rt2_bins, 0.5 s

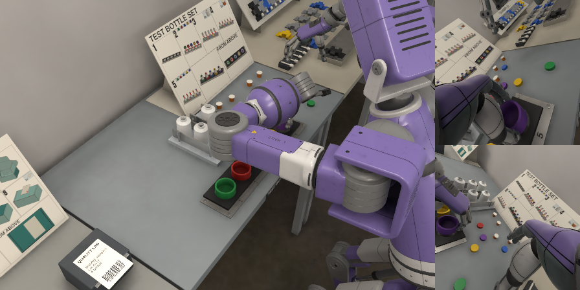R 449 -344 162, 0 -1 -100, 87 50 0, 96, tips 15 -12 123, 24 105 124, 6 106 125, -10 40 66. L 416 -158 49, 0 0 -100, -82 58 0, 51, tips 14 -12 124, 24 -78 125, 7 -77 126, -11 -43 56. Base. Camera -17 792 922, 42 -58 -70, -81 -58 -1

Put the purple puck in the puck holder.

0 128 128 128 128 128 128 0 128 128 128 128 128 128 128 128 128 128 128 128 129 127 117 128 128 128 160 129 129 129 128 128 128 128 128 128 128 128 128 128 128 128
